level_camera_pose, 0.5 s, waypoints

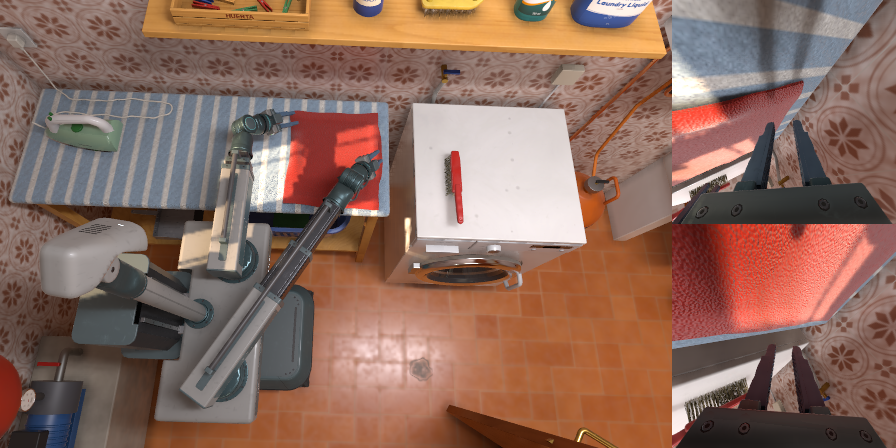R 182 1334 713, 44 60 67, -37 -56 74, 23. L -124 1334 867, 60 60 53, -35 -40 85, 26. Camera 1400, 2 95 33, 100 -2 0
R546833428544560567463444574023 L469834467560560553465460585026

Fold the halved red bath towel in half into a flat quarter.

R546835430561561550422536551023 L469833458572559536432551552026
